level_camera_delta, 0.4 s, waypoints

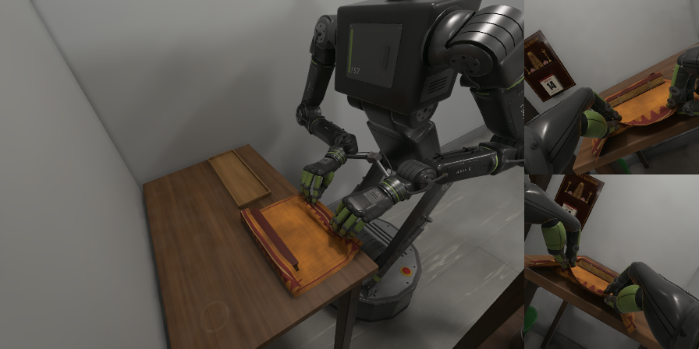R 83 516 538, -41 74 -54, -63 -65 -42, 0, tips 15 41 124, 22 51 126, 3 47 126, -13 47 122, -28 49 109. L 121 504 421, -56 82 -6, 73 53 42, 0, tips 15 -40 125, 26 -48 125, 5 -48 126, -13 -47 121, -28 -49 109. Base. Camera 549, -8 60 80, 99 14 0

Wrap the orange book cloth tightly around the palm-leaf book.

R493470497504500496500t502521491i497487495m501495497r500500500l500500500 L497473498497502505500t502477491i494511495m500507497r500499500l500499500
